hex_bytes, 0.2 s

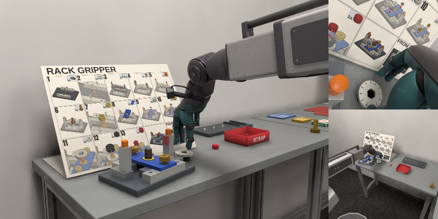R 54 224 825, 2 100 0, -31 0 95, 51, tips 15 14 122, 24 80 123, 7 80 123, -8 29 65, -18 31 58. Camera 280, 0 16 99, 100 1 0

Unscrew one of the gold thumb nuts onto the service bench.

81D7D25D97FB8007D560A80080080080080E8008008008007FD80E83B7FF80681D
